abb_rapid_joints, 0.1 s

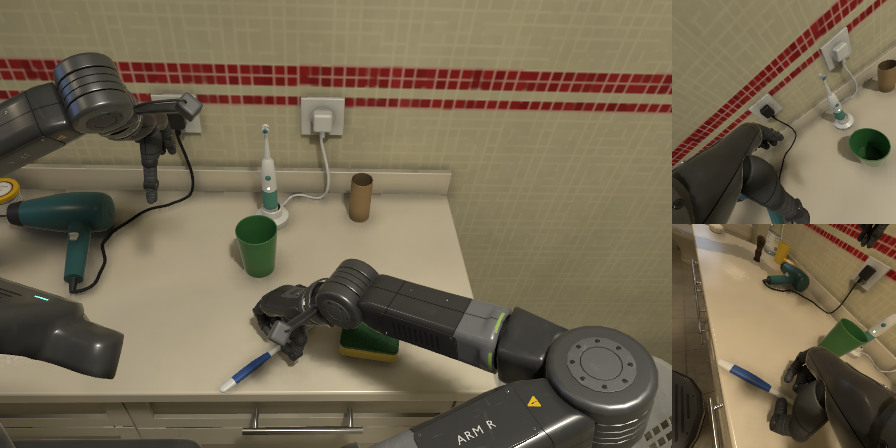R joints -36 112 38 133 95 -37 18, 375 -187 22, -11 12 -99, 74 67 0, 13, tips 17 26 106, 17 65 108, 6 44 74, -10 41 66, -22 39 59. L joints 115 12 -72 82 -111 100 -115, 546 -6 239, 0 0 -100, -100 0 0, 96, tips 15 12 123, 21 -106 124, 4 -106 125, -13 -107 122, -28 -104 102. Torso joints 204. Camera -95 -243 759, 71 -4 -70, -2 -100 4
T_ROB_R: MoveAbsJ [-35.8,111.5,38.5,133.2,95.0,-36.5,18.4], vmax, fine, tool0;
T_ROB_R: g_MoveTo 13.4;
T_ROB_R: Set_thumb [16.8,26.0,105.8];
T_ROB_R: Set_index [17.5,65.2,107.6];
T_ROB_R: Set_middle [6.1,43.6,73.8];
T_ROB_R: Set_ring [-10.2,40.5,65.6];
T_ROB_R: Set_little [-21.7,38.7,59.4];
T_ROB_L: MoveAbsJ [115.4,12.2,-72.1,82.4,-110.8,100.4,-114.8], vmax, fine, tool0;
T_ROB_L: g_MoveTo 96.0;
T_ROB_L: Set_thumb [15.0,12.0,123.1];
T_ROB_L: Set_index [21.1,-105.6,124.2];
T_ROB_L: Set_middle [4.0,-106.2,125.3];
T_ROB_L: Set_ring [-12.6,-106.9,121.5];
T_ROB_L: Set_little [-28.2,-104.4,102.2];
Set_torso [203.6];

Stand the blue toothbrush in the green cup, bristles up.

T_ROB_R: MoveAbsJ [-35.9,111.7,38.5,133.1,95.0,-36.3,18.5], vmax, fine, tool0;
T_ROB_R: g_MoveTo 7.1;
T_ROB_R: Set_thumb [17.8,31.2,104.3];
T_ROB_R: Set_index [18.5,60.2,105.5];
T_ROB_R: Set_middle [6.1,43.6,71.8];
T_ROB_R: Set_ring [-10.2,40.5,63.6];
T_ROB_R: Set_little [-20.7,39.7,57.4];
